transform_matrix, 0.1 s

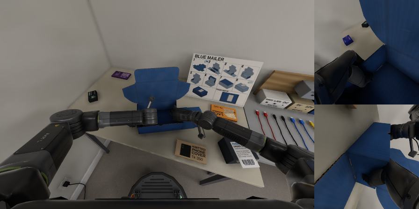R 495 -118 840, 82 11 -56, -14 99 -2, 0, tips 16 39 124, 22 51 126, 4 50 124, -12 48 122, -28 48 109. L 447 124 824, 29 -4 -96, -23 -97 -3, 7, tips 18 -25 123, 21 -48 125, 4 -44 124, -13 -47 121, -27 -49 109. Base. Head 0 49. Camera 78 0 1410, 65 0 -76, 0 -100 0
right matrix: -0.556 -0.140 0.819 0.495 -0.092 0.990 0.106 -0.118 -0.826 -0.016 -0.564 0.840; gripper: 0.000; thumb: 0.016 0.039 0.124; index: 0.022 0.051 0.126; middle: 0.004 0.050 0.124; ring: -0.012 0.048 0.122; little: -0.028 0.048 0.109
left matrix: 0.927 -0.235 0.292 0.447 -0.234 -0.972 -0.038 0.124 0.292 -0.033 -0.956 0.824; gripper: 0.007; thumb: 0.018 -0.025 0.123; index: 0.021 -0.048 0.125; middle: 0.004 -0.044 0.124; ring: -0.013 -0.047 0.121; little: -0.027 -0.049 0.109
base: 0.000 0.000 0.000
head: -0.002 0.849

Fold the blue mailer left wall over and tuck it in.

right matrix: -0.546 -0.142 0.826 0.494 -0.091 0.990 0.110 -0.119 -0.833 -0.016 -0.554 0.833; thumb: 0.015 0.064 0.113; index: 0.020 0.037 0.120; middle: 0.005 0.045 0.121; ring: -0.012 0.046 0.121
left matrix: 0.916 -0.259 0.307 0.448 -0.250 -0.966 -0.070 0.124 0.315 -0.013 -0.949 0.822; gripper: 0.000; thumb: 0.018 -0.027 0.123; index: 0.020 -0.042 0.123; little: -0.027 -0.050 0.109
head: 0.000 0.848
